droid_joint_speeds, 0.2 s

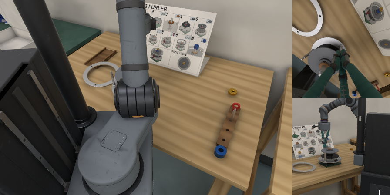R joints -66 -26 28 91 -19 71 99, 111 532 135, -1 1 -100, 46 89 1, 4. Torso joints 697. Base. Camera 174 -219 631, -5 71 -70, 100 1 -6

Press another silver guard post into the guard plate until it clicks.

[0.00, 0.00, -0.03, 0.01, -0.01, 0.02, 0.00, 1.00, 0.001, 0.000, 0.000, 0.00]
